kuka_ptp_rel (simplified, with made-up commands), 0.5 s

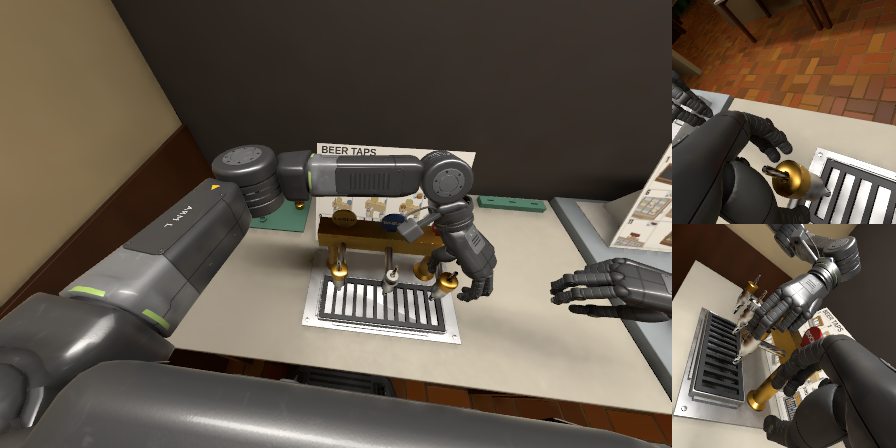R joints 108 114 -111 112 142 -72 -83, 252 -387 222, 14 38 -91, 31 86 40, 26, tips 15 26 124, 24 67 126, 7 68 126, -10 40 66, -21 39 60. L joints 82 -4 -85 87 105 -67 -43, 281 -195 196, 0 0 -100, 63 78 0, 54, tips 15 -13 124, 24 -81 125, 6 -81 125, -10 -40 61, -21 -40 56. Torso joints 319. Base. Head 7 52. Camera 76 5 622, 60 8 -80, 12 -99 -1

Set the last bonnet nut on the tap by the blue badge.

R: PTP_REL {A1 0.00, A2 0.00, A3 -0.06, A4 -0.05, A5 0.01, A6 0.00, A7 -0.07}
R: GRIP(26.4)
L: PTP_REL {A1 2.28, A2 -0.02, A3 -0.80, A4 0.12, A5 2.16, A6 0.94, A7 0.34}
L: GRIP(54.9)
L: SET_ring({ring_x 0.1, ring_y 0.0, ring_z 3.1})
L: SET_little({little_x -0.3, little_y -0.1, little_z 1.4})
